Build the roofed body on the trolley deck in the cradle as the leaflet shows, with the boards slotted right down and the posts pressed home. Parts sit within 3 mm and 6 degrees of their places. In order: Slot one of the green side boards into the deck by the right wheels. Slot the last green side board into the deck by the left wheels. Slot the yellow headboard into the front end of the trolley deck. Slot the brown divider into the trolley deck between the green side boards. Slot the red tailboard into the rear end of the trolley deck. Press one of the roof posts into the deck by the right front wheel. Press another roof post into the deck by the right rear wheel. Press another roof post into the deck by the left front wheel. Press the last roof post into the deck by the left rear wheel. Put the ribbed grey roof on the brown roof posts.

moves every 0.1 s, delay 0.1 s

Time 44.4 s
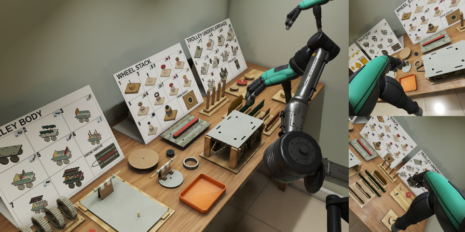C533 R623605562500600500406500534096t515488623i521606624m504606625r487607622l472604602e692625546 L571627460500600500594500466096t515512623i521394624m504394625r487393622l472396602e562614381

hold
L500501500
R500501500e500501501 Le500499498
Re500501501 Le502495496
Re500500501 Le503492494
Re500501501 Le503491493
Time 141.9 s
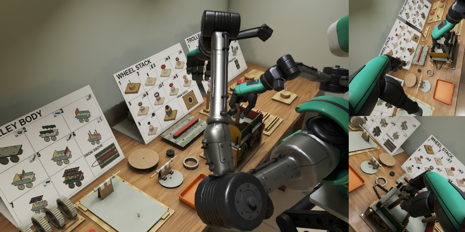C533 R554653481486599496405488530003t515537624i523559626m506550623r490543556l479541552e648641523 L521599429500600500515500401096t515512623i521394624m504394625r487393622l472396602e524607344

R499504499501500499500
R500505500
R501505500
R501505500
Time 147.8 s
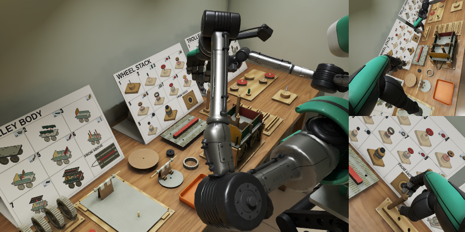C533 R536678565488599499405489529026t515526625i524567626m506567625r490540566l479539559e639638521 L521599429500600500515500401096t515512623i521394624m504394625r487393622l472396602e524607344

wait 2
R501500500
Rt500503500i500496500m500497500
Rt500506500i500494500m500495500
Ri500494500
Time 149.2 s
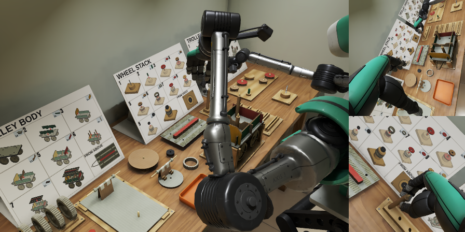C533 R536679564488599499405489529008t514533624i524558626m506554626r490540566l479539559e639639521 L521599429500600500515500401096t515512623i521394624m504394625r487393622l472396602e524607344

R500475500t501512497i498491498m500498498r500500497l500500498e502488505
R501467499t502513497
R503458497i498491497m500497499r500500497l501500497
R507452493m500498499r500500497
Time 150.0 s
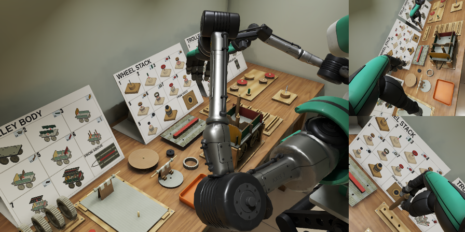C533 R543650557488599499405489529003t513537624i525557627m506551624r490540560l479540555e648631527 L521599429500600500515500401096t515512623i521394624m504394625r487393622l472396602e524607344

R539486463r500501498l500501498e541501505
R539486462l500501498e538500503
R536488460e534500501
R532490457498500500500r499501499l500501499
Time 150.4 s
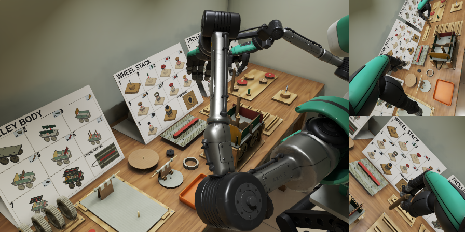C533 R560643542487599500405488529003t513536624i525557626m506551624r491541558l479541552e666632530 L521599429500600500515500401096t515512623i521394624m504394625r487393622l472396602e524607344

R525493453
R518497450497499500500
R512500448t505511497r500501499
R508506450498500500500
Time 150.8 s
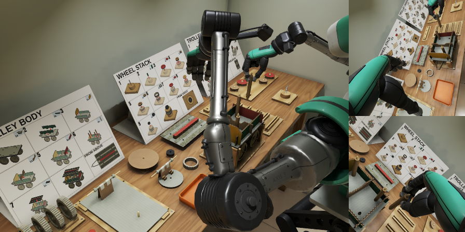C533 R571640522486599498405487530003t513536624i525557626m506551624r490541557l478541551e676633529 L521599429500600500515500401096t515512623i521394624m504394625r487393622l472396602e524608344

R504520466498500500500
R502531484
R501527496
R500517500
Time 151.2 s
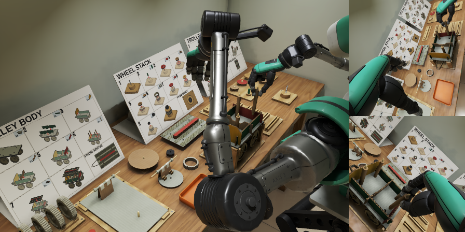C533 R573647507486599496405488530003t514537624i525557626m506551624r490542556l478542551e677637527 L521599429500600500515500401096t515512623i521394624m504394625r487393622l472396602e524608344

R500508500
hold
hold
hold
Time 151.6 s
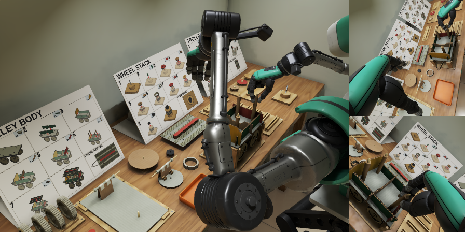C533 R574652507486599496405488530003t514537624i525557626m506551624r490542556l478542551e679638527 L521599429500600500515500401096t515512623i521394624m504394625r487393622l472396602e524608344

Rr500501499l501499501
Ri498494498
hold
Rt505510497i498493498l501499501
hold
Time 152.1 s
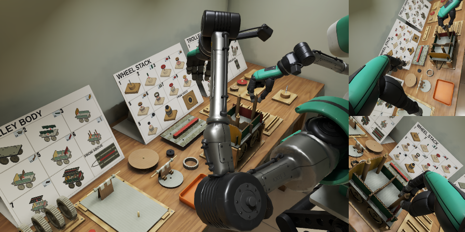C533 R574652507486599496405488530003t515537624i525558627m506551624r490543556l479541552e679638527 L521599429500600500515500401096t515512623i521394624m504394625r487393622l472396602e524608344

Rt503509497i498491497
hold
hold
hold
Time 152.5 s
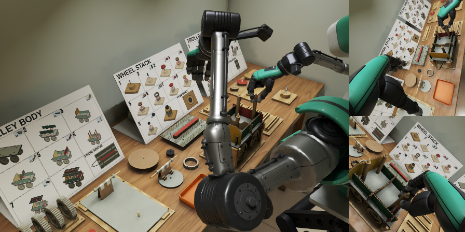C533 R574652507486599496405488530002t515537624i525559627m506551623r490543556l479540552e679638527 L521599429500600500515500401096t515512623i521394624m504394625r487393622l472396602e524608344

R500503500500500503500
R500506500499500504500
R500506500
R500505501500500501500
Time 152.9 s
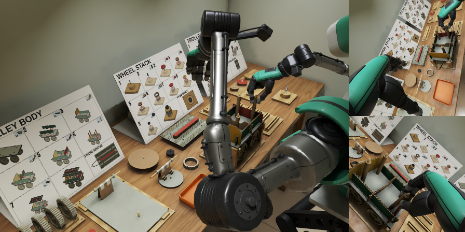C533 R573653507483598495406485530002t515537624i525559627m506551623r490543556l479540552e681639526 L521599429500600500515500401096t515512623i521394624m504394625r487393622l472396602e524608344

R499506501
R500506500
R500506499
R500506500
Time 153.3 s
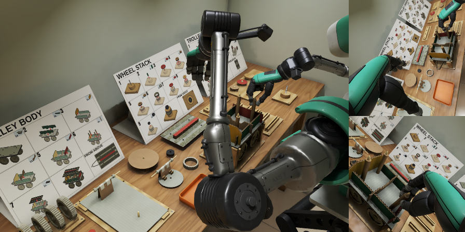C533 R573656507482598495406484530002t515537624i525559627m506551623r490543556l479540552e682641525 L521599429500600500515500401096t515512623i521394624m504394625r487393622l472396602e524608344

R500505500
R500504500
hold
hold
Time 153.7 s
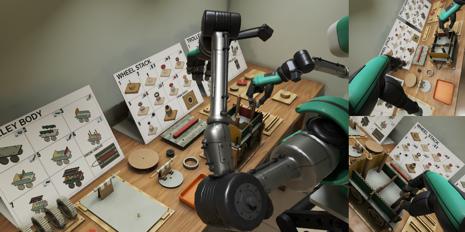C533 R573658507482598495406484530002t515538624i525559627m506551623r490543556l479540552e683641525 L521599429500600500515500401096t515512623i521394624m504394625r487393622l472396602e524607344

Rt502506498i498493498l500499501
Rt501502499i499498499l500500501
Rt500499500i500501500m500501500l500501500
Rt500499500i500501500m500502500l500501500
Rt500498500i500502500m500503500
Rt500498500i500502500m500503501
Rt500494500i499506499m500507501r500499501
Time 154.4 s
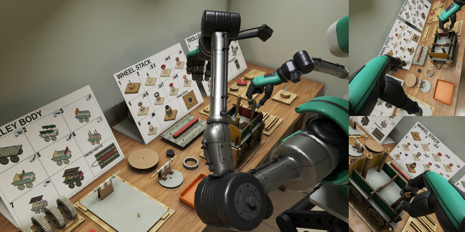C533 R573658507482598495406484530007t515535624i525561627m506553623r490543556l478540553e683641525 L521599429500600500515500401096t515512623i521394624m504394625r487393622l472396602e524608344

Rt500489500i499509499m500513501r500499502l500500502
Rt500489500i499508499m500514501r500498506l501498503
Rt500494500r500499504l501499505
Rm500505501r500497504
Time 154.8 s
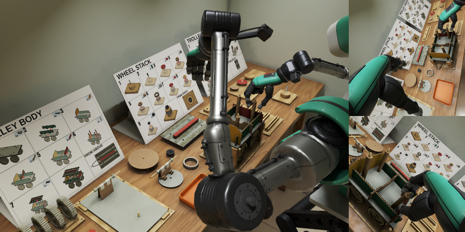C533 R573658507482598495406484530026t515526624i524569626m506565624r490542558l478540554e683641525 L521599429500600500515500401096t515512623i521394624m504394625r487393622l472396602e524608344

Rr500498503l500500503
R500497500r500499503
R501485500i500499500r500500502l500500502e497492504
R501471500r500500502e493487507
